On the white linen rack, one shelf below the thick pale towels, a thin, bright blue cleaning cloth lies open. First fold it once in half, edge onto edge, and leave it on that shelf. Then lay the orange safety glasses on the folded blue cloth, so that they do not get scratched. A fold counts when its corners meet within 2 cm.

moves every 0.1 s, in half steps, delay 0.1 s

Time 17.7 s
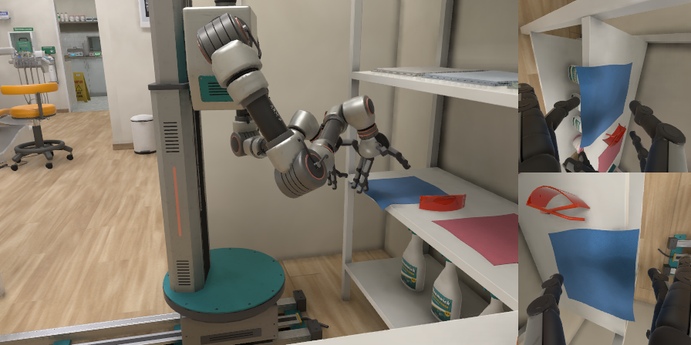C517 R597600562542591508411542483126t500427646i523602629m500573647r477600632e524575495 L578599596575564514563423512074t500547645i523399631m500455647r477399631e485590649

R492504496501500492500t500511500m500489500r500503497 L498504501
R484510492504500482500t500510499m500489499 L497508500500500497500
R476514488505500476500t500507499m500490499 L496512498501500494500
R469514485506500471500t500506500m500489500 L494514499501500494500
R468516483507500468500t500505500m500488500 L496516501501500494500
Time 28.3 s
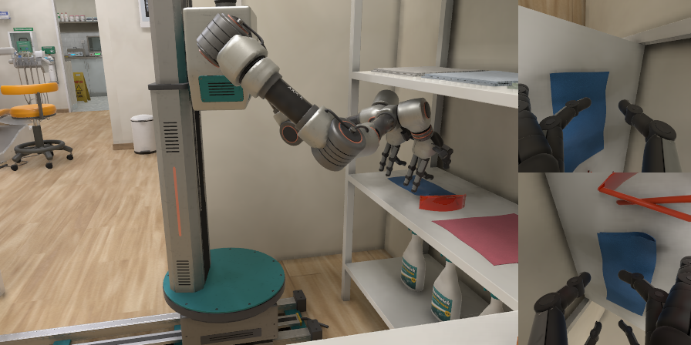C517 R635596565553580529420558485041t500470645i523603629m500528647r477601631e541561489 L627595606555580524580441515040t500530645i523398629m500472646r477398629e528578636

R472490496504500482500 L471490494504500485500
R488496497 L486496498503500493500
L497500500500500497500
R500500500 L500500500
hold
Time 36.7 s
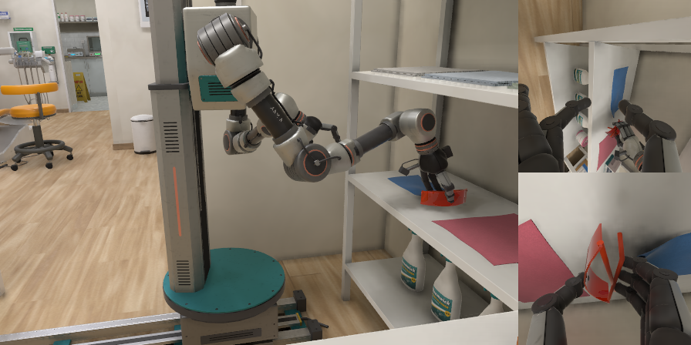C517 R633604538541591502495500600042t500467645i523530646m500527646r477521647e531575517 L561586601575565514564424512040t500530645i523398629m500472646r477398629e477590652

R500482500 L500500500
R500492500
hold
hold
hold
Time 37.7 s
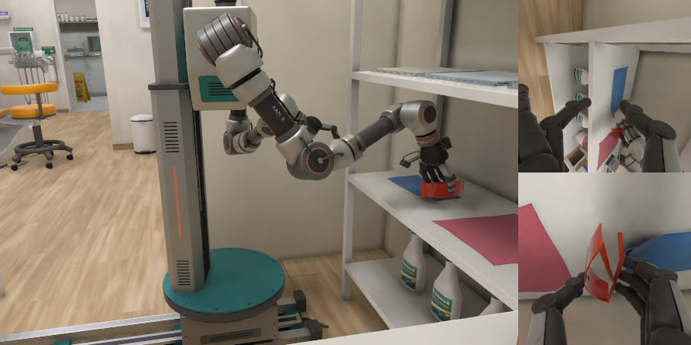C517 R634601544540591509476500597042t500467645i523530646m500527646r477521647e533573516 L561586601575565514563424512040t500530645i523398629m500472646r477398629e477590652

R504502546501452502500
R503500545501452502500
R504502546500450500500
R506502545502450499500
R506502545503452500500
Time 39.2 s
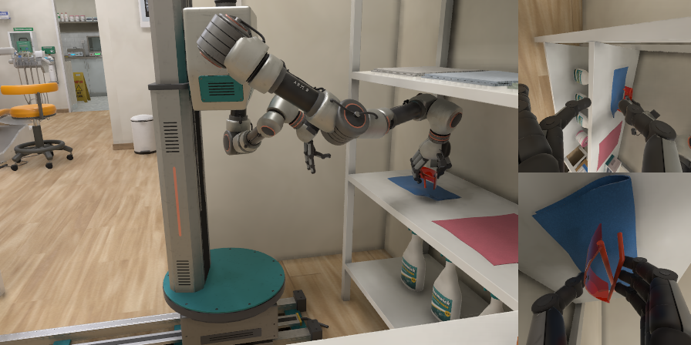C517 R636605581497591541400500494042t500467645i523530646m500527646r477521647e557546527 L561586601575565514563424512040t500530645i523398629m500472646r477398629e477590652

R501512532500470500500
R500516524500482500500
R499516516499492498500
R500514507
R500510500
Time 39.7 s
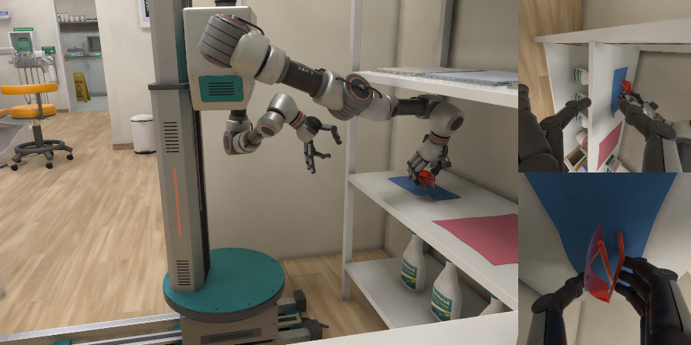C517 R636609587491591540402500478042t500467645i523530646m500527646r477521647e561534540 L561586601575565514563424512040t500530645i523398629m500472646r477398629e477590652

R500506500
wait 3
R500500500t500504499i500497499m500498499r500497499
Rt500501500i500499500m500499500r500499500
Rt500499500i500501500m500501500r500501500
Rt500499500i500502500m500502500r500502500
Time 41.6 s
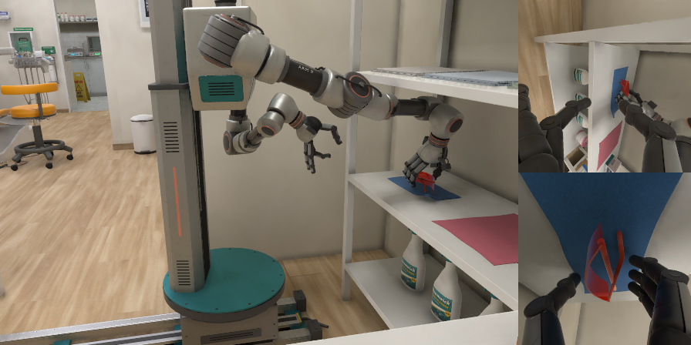C517 R636610587491591541402500478071t500455645i523544646m500544646r477543647e561534539 L561586601575565514563424512040t500530645i523398629m500472646r477398629e477590652

R502472489526500506500e508510450
R499466486532500507500e503522439
R494464482533502508500e494530433
R481472477529506506500
R462478471520510503500
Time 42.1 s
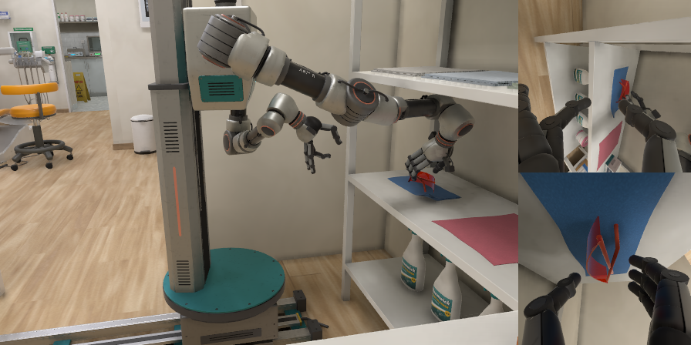C517 R635601584487578562402500480071t500455645i523544646m500544646r477544647e560543522 L561586601575565514564424512040t500530645i523398629m500472646r477398629e477590653

R445486465514514502500
R426488460510518500500
R412490453508520501500
R401490448507522503500
R401488448506524501500
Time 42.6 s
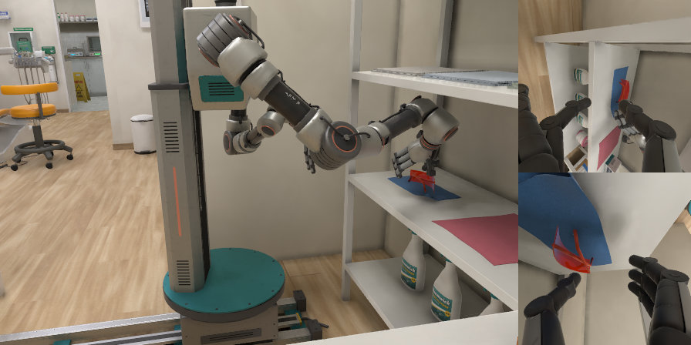C517 R617597573498571570400501496071t500455645i523544646m500544646r477544647e537566494 L561586601575565514564424512040t500530645i523398629m500472646r477398629e477590653

R402488450506524501500
R402490450507522503500e388540433
R405492450507522503500e386532442
R410492454506522501500e390520447
R430492464504516499500e415510461
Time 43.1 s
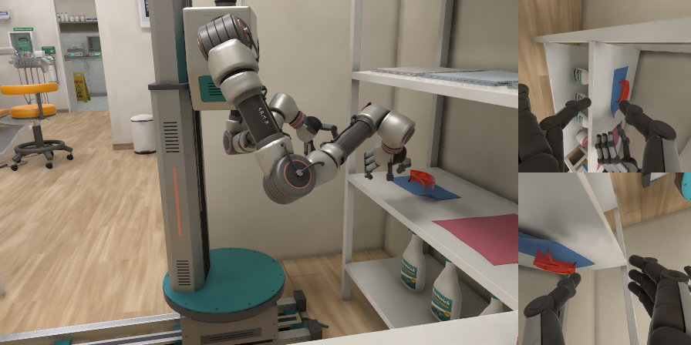C517 R591594559514568572402500519071t500455645i523544646m500544646r477544647e507576476 L561586601575565514564424512040t500530645i523398629m500472646r477398629e477590653

R455496478503510500500
R480500490
R495500496
hold
hold
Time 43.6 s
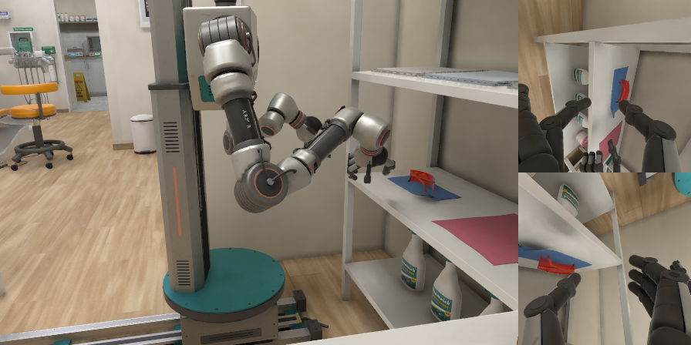C517 R582593555519567572403500525071t500455645i523544646m500544646r477544647e499577473 L561586601575565514564424512040t500530645i523398629m500472646r477398629e477590653

hold
hold
hold
hold
hold
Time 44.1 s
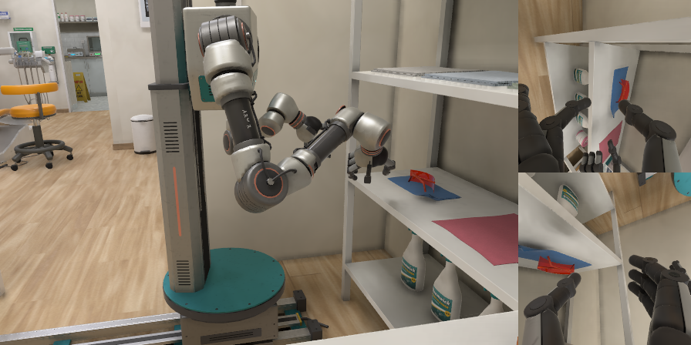C517 R582593555518567572403500525071t500455645i523544646m500544646r477544647e499577473 L561586601575565514564424512040t500530645i523398629m500472646r477398629e477590653

hold
hold
hold
hold
hold
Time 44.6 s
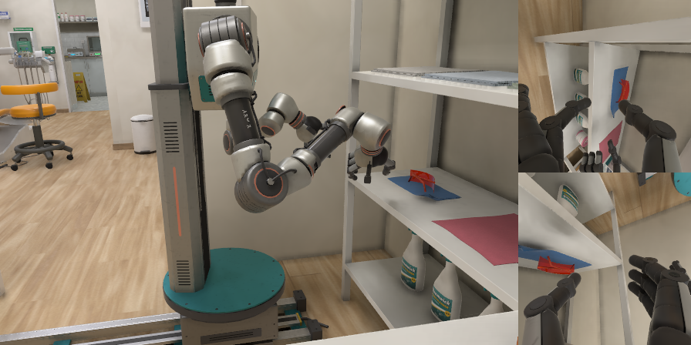C517 R582593555518567572403500525071t500455645i523544646m500544646r477544647e499577473 L561586601575565514564424512040t500530645i523398629m500472646r477398629e477590653

done
